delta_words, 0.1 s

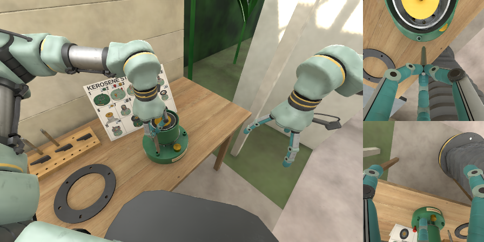R 296 380 282, 0 100 0, -84 0 -54, 142, tips 0 -82 147, 71 40 147, -71 41 147. L -95 384 323, -1 100 0, 93 1 36, 3, tips 0 10 146, 8 -5 146, -9 -5 146. Base. Camera 641, 0 72 69, 100 0 0

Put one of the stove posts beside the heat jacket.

R right 0 tipaway 0i500500500m500500500 L right 61 away 8 cw 3 close 1t500486492i483512487m519511487 B500500500
